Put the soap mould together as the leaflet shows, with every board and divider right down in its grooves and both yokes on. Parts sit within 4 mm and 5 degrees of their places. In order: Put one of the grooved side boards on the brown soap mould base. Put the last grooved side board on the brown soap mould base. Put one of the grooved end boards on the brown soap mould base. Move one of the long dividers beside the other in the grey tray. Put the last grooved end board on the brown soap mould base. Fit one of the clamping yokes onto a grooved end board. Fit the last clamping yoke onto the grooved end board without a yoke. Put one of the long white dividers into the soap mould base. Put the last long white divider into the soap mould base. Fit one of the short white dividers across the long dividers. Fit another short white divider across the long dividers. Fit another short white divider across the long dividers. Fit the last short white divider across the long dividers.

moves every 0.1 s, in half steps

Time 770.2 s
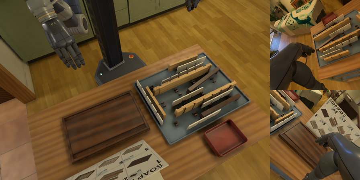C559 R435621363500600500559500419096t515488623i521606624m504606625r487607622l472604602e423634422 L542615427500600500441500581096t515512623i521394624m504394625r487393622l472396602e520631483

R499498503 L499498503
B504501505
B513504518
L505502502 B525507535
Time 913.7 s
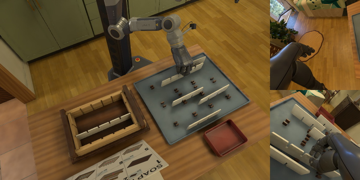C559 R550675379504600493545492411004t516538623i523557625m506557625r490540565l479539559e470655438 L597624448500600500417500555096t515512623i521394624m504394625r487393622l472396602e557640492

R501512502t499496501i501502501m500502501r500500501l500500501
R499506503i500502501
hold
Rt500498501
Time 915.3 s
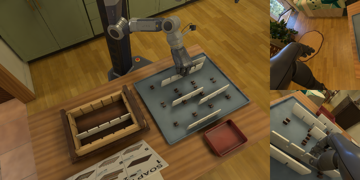C559 R550676379504600493545492411002t515538625i524554627m507555626r490540566l479539559e469655438 L597624448500600500417500555096t515512623i521394624m504394625r487393622l472396602e557640492

Rt501509497i499495498m499497498r500500499l500500499
Rt502517493i498493496m499494496r500500497l501500497
Rt503521492i498491496m499491496
Rt503520492r500500497l501501497
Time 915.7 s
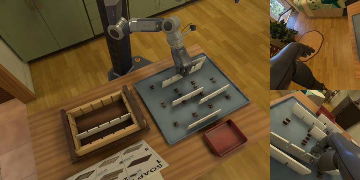C559 R550677379504600493545492411000t515540624i524553625m506554625r490540563l479539557e469655438 L597624448500600500417500555096t515512623i521394624m504394625r487393622l472396602e557640492

Ri498490496r500500497l501501498
Ri497490496l500500498
Rr500500497l500500498
hold
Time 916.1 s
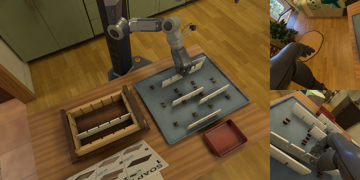C559 R550677379504600493545492411000t515540624i524553625m506554625r490540560l479540554e469655438 L597624448500600500417500555096t515512623i521394624m504394625r487393622l472396602e557640492

Rr500501497l500501498
R499488503
R498468501
R498448501r500501498l500501498
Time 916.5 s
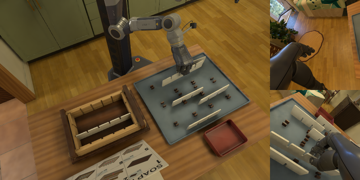C559 R549672379504600493545492411000t515540624i524553625m506554625r490541558l479541552e470655438 L597624448500600500417500555096t515512623i521394624m504394625r487393622l472396602e557640492

R500438500
R497432499
R491426495r499502499e549494497
R475426482
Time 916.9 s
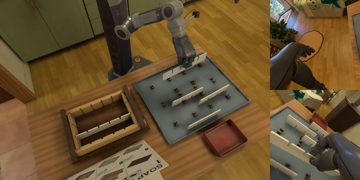C559 R548657378504600493545492411000t515540624i524553625m506554625r490543556l478542551e479654437 L597624448500600500417500555096t515512623i521394624m504394625r487393622l472396602e557640492

R452436464
R433454448500502500500
R421474442
R416490440500502500500
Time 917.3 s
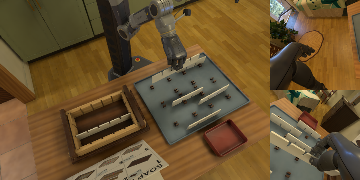C559 R533648366504600493544492411000t515540624i524553625m506554625r490543556l478542551e483653434 L597624448500600500417500555096t515512623i521394624m504394625r487393622l472396602e557640492

R416498440
R415498442
R412498446498502501500
R412496446
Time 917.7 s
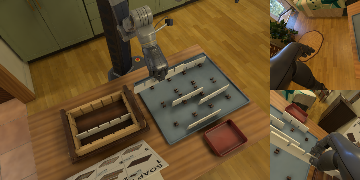C559 R514648353504600492543491410000t515540624i524553625m506554625r490543556l478542551e482653431 L597624448500600500417500555096t515512623i521394624m504394625r487393622l472396602e557640492

R413496448500502500500
R412500450500502500500
R410500451
R408500452
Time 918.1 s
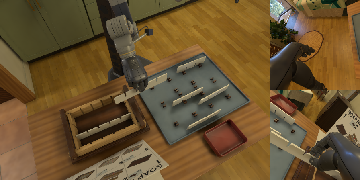C559 R495648341504600492542491410000t515540624i524553625m506554625r490543556l478542551e484652424 L597624448500600500417500555096t515512623i521394624m504394625r487393622l472396602e557640492

R407502454500502500500
R404502458
R404498462498502501500
R404496467
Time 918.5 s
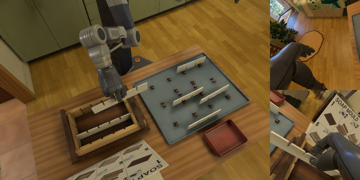C559 R474649332504600492541491409000t515540624i524553625m506554625r490543556l478542551e485649412 L597624447500600500417500555096t515512623i521394624m504394625r487393622l472396602e557640492

R405500466
R410510466500502500500e486476445
R417520468
R438528476
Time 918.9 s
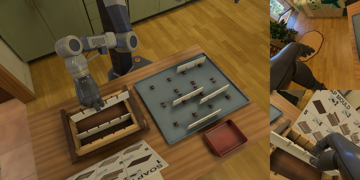C559 R455652324504600493541492409000t515540624i524553625m506554625r490543556l478542551e481644400 L597624447500600500417500555096t515512623i521394624m504394625r487393622l472396602e557640492

R468532490498502501500
R489524500t502519492m500491495
R498510505
hold
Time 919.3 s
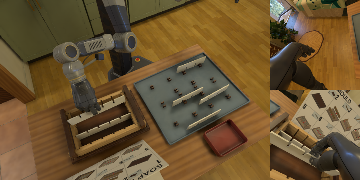C559 R452657323504600492540491409000t515540624i524553625m507554625r490543556l478542551e480644401 L597624448500600500417500555096t515512623i521394624m504394625r487393622l472396602e557640493

hold
hold
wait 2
R500498504
hold
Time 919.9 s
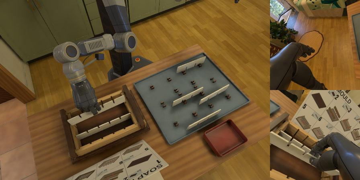C559 R452657323504600492540491409000t515540624i524553625m507554625r490543556l478542551e480644401 L597624447500600500417500555096t515512623i521394624m504394625r487393622l472396602e557640492

R502498504
hold
hold
R497496503504502498500
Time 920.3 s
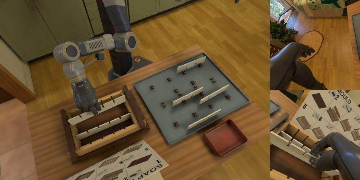C559 R453657323504600492540491409000t515540624i524553625m507554625r490543556l478542551e480645401 L597624447500600500417500555096t515512623i521394624m504394625r487393622l472396602e557640492

R495494504506506498500
R496496502504506498500
R499498503
hold
hold
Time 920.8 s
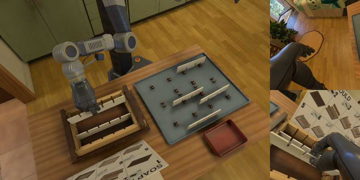C559 R452657323505600495537493407000t515540624i524553625m507554625r490543556l478542551e480644400 L597624447500600500417500555096t515512623i521394624m504394625r487393622l472396602e557640492

hold
R500500504
R500504504
R500506504
R499508503499500498500
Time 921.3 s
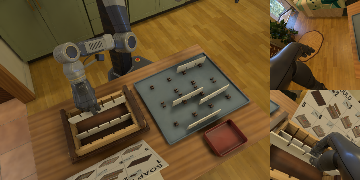C559 R452658324505600495537493407000t515540624i524553625m507554625r490543556l478542551e480644401 L597624447500600500417500555096t515512623i521394624m504394625r487393622l472396602e557640492

R496506502
R494506500
R496508500
R498508501
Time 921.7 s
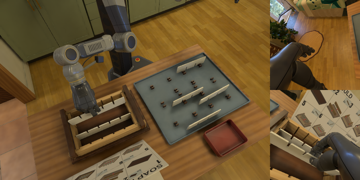C559 R452660323505600495537493407000t515540624i524553625m507554625r490543556l478542551e479645401 L597624447500600500417500555096t515512623i521394624m504394625r487393622l472396602e557640492

R500508504
R502508506499500503500
R504508505498500505500
R503508503
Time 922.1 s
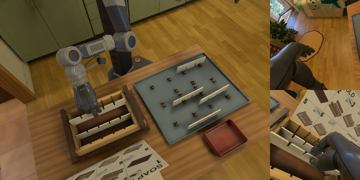C559 R452662324503600494537493407000t515540624i524553625m507554625r490543556l478542551e480646403 L597624447500600500417500555096t515512623i521394624m504394625r487393622l472396602e557640492

R502508504499500503500
R502510504
R502510504
R499508503
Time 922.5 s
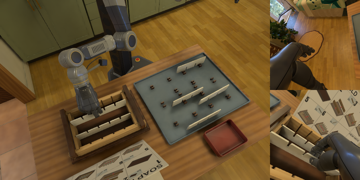C559 R452665324502600494537493407000t515540624i524553625m507554625r490543556l478542551e480647405 L597624447500600500417500555096t515512623i521394624m504394625r487393622l472396602e557640492

R499508503
R499508503
R499508503
R499510503
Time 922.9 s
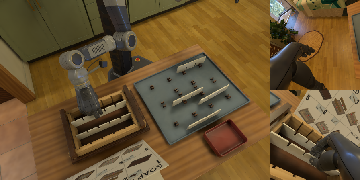C559 R452667324502600494537493407000t515540624i524553625m507554625r490543556l478542551e479647406 L597624447500600500417500555096t515512623i521394624m504394625r487393622l472396602e557640492

R500510504
R500510504
R499508503
R501508502
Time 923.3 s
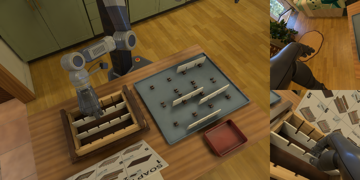C559 R452670324502600494537493407000t515540624i524553625m507554625r490543556l478542551e479648408 L597624447500600500417500555096t515512623i521394624m504394625r487393622l472396602e557640492

R501508502
R499508503
R499508503
hold
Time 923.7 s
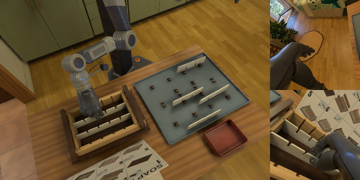C559 R452672324502600494537493407000t515540624i524553625m507554625r490543556l478542551e479648409 L597624448500600500417500555096t515512623i521394624m504394625r487393622l472396602e557640492

R500502504
hold
hold
R499498503
hold
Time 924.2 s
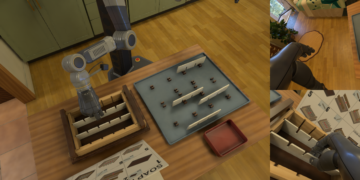C559 R452672324502600494537493407000t515540624i524553625m507554625r490543556l478542551e479648409 L597624448500600500417500555096t515512623i521394624m504394625r487393622l472396602e557640492

hold
hold
Rt502516494i498492497m499492497
Rt501507498i499496499m499497499
Rt500499500i500501500m500501500
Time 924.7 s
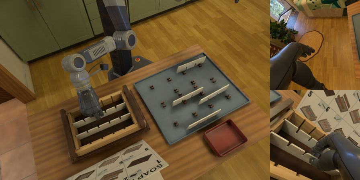C559 R452671324502600494537493407000t515539624i524554626m507555625r490543556l478542551e479648409 L597624448500600500417500555096t515512623i521394624m504394625r487393622l472396602e557640492

Rt500498500i500502500m500502500
Rt500497500i500503500m501503500
Rt500496500i500504500m500504500
Rt500495500i500505500m500504500r500498504l500499503
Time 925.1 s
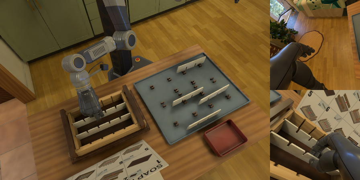C559 R452672324502600494537493407008t515536624i524558626m507559625r490543556l478542551e479648409 L597624447500600500417500555096t515512623i521394624m504394625r487393622l472396602e557640492

Rt500497500
Rr500498507l501498506
Rm499501500r500500504
Rr500500504l500500503
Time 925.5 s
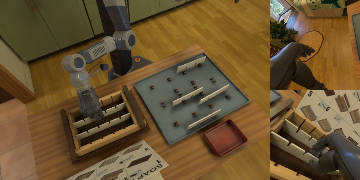C559 R452672324502600494537493407012t515533624i524561626m506561625r490541563l479539557e479648409 L597624447500600500417500555096t515512623i521394624m504394625r487393622l472396602e557640492

Rl500500502
Rr500500502
Rr500500502
Rl501500501
Ri500499500m500499500r500499501
R501482502
R501462502
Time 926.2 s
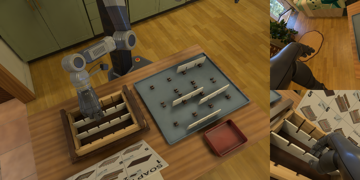C559 R452670324502600494537493407012t515533624i524560626m506560625r490540566l479539559e479648408 L597624447500600500417500555096t515512623i521394624m504394625r487393622l472396602e557640492

R503442503
R509432507
R535444522
R566462537
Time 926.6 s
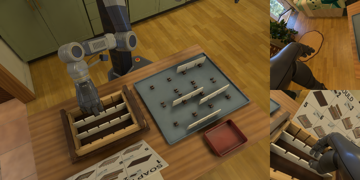C559 R456658325502600493537493407012t515533624i524560626m506560625r490540566l479539559e481646405 L597624447500600500417500555096t515512623i521394624m504394625r487393622l472396602e557640492

R586480549
R593490552
R594496549
R594498547499498498500
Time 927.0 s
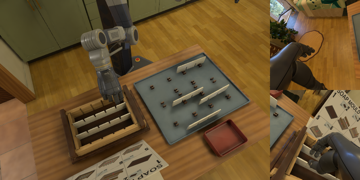C559 R476655336502600493537493407012t515533624i524560626m506560625r490540566l479539559e482651420 L597624448500600500417500555096t515512623i521394624m504394625r487393622l472396602e557640492

R592498548
R591498546
R592498548
R591498551
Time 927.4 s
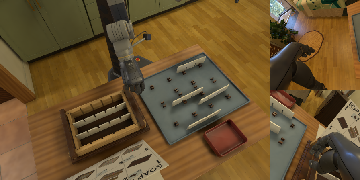C559 R497655346502600493538493408012t515533624i524560626m506560625r490540566l479539559e478654432 L597624448500600500417500555096t515512623i521394624m504394625r487393622l472396602e557640492

R586498555
R584500556
R582500556500498500500
R581502559
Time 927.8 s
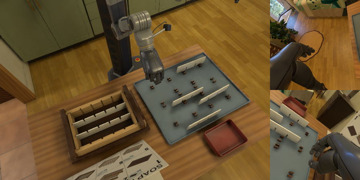C559 R516655358502600493538493408012t515533624i524560626m506560625r490540566l479539559e473655436 L597624448500600500417500555096t515512623i521394624m504394625r487393622l472396602e557640492

R582500561
R585500562
R584500565
R581500568499498498500
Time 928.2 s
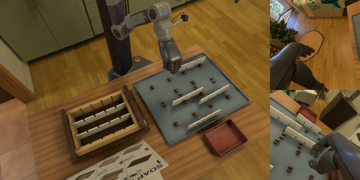C559 R535655371502600493538492408012t515533624i524560626m506560625r490540566l479539559e475655436 L597624448500600500417500555096t515512623i521394624m504394625r487393622l472396602e557640492

R579500569
R578500567
R577506565
R575518564
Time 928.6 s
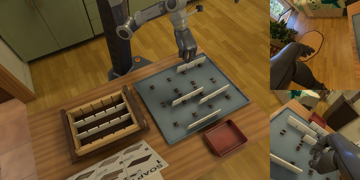C559 R552656386503600492539492408012t515533624i524560626m506560625r490540566l479539559e482654436 L597624448500600500417500555096t515512623i521394624m504394625r487393622l472396602e557640492

R562540554
R545560540
R525558524
R506544510
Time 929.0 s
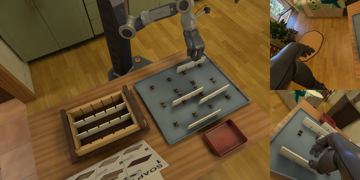C559 R563667395502600492539492408012t515533624i524560626m506560625r490540566l479539559e482653437 L598624448500600500417500555096t515512623i521394624m504394625r487393622l472396602e557640492

R499526503
hold
hold
hold
hold
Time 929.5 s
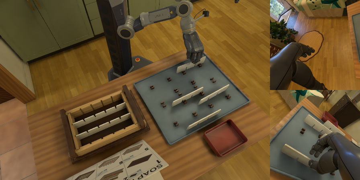C559 R563671395503600493539492408012t515533624i524560626m506560625r490540566l479539559e481654437 L597624448500600500417500555096t515512623i521394624m504394625r487393622l472396602e557640492

hold
hold
R497500499
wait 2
R498506501
R497514499499498498500
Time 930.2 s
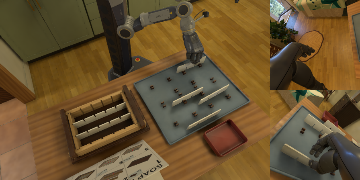C559 R563672395503600492539492408012t515533624i524560626m506560625r490540566l479539559e480654437 L597624448500600500417500555096t515512623i521394624m504394625r487393622l472396602e557640492

R497522499
R499524498
R500520500
R498512501
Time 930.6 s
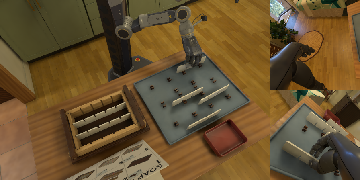C559 R563677394504600492540492409012t515533624i524560626m506560625r490540566l479539559e478654437 L597624448500600500417500555096t515512623i521394624m504394625r487393622l472396602e557640492

R498506501
hold
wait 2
Rt500505500i500494500m500495500
hold
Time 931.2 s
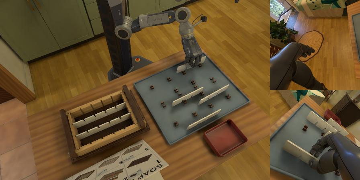C559 R563677394504600492540491409010t515534624i524559626m506559625r490540566l479539559e478654437 L597624448500600500417500555096t515512623i521394624m504394625r487393622l472396602e557640492

Rt500505500i500493499m500495500
Rt500505500i500495499m500495500
Rt501500500i500498500m500497500
Rt501508497i499496498m500497498r500500499
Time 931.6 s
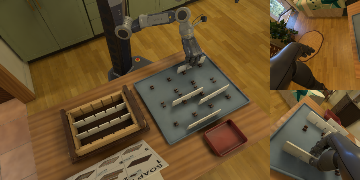C559 R563677394504600492540491409001t515537625i524553626m506554626r490540566l479539559e478654437 L597624448500600500417500555096t515512623i521394624m504394625r487393622l472396602e557640492

Rt502516494i498493497m500495496r500500497l500500498
Rt502521491i498491496m499493495
Rt502519492r500500497l501500497
R498486501i497490496m499491496r500500497
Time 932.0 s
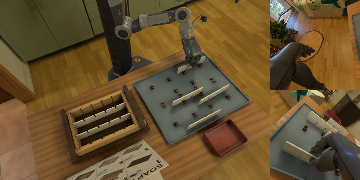C559 R563677394504600492540491409000t515540624i524553625m506554625r490540563l479539557e478654437 L597624448500600500417500555096t515512623i521394624m504394625r487393622l472396602e557640492

R498464501l501501498
R498446501r500500497l500500498
R499438503e533494506
R496430500500504500500r500501497l500500498
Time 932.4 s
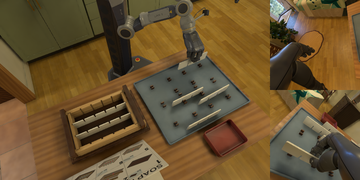C559 R563667394504600492540491409000t514539624i523553625m506554625r490540560l479540554e482654438 L597624448500600500417500555096t515512623i521394624m504394625r487393622l472396602e557640492

R490422496500510500500
R468424481500518500500
R441436464501522502500r500501498l500501498
R423458452501524502500
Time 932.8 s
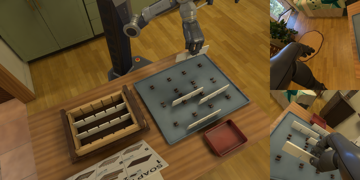C559 R557651390503600492529492405000t514539624i523553625m506554625r490541557l479540552e489652437 L598624448500600500417500555096t515512623i521394624m504394625r487393622l472396602e557640492

R414480445500526500500
R411494442500528500500r499501499l500501499
R409498438500530500500
R411498438498532501500
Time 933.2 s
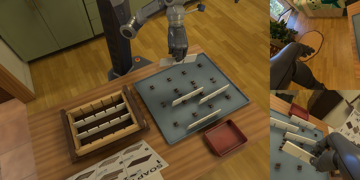C559 R537649377502600492508492401000t514539624i523553625m506554625r490542556l478542551e485653436 L597624448500600500417500555096t515512623i521394624m504394625r487393622l472396602e557640492

R414500441498532501500
R417500442500532500500
R413498443500532500500
R411498444498532501500
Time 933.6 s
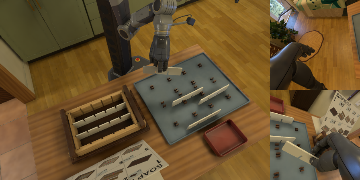C559 R518649363500600492483492402000t514539624i523553625m506554625r489542556l478542551e483653434 L597624448500600500417500555096t515512623i521394624m504394625r487393622l472396602e557640492

R414500445499534503500
R417500446501534502500
R417498446500534500500
R415496447498534501500
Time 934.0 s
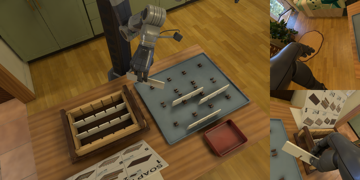C559 R500649351497600493459492409000t514539624i523553625m506554625r489542556l478542551e486652430 L597624448500600500417500555096t515512623i521394624m504394625r487393622l472396602e557640492

R414498445498534501500
R413500443498532501500
R412498441498532501500
R412496441498532501500
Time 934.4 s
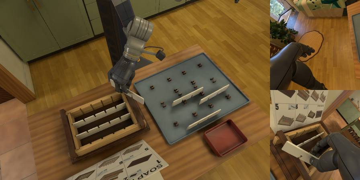C559 R480649338495600494437492422000t514539624i523553625m506554625r489542556l478542551e491649422 L597624448500600500417500555096t515512623i521394624m504394625r487393622l472396602e557640492

R415498442498532501500
R413498443498530501500
R412500441498528501500
R413502443498528501500
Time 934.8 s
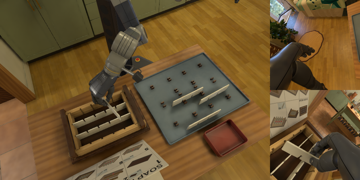C559 R461649325494600495421492439000t514539624i523553625m506554625r489542556l478542551e494644408 L597624448500600500417500555096t515512623i521394624m504394625r487393622l472396602e557640492

R414502445499528503500
R419508447499526503500
R425518451498522501500
R444528465498516501500
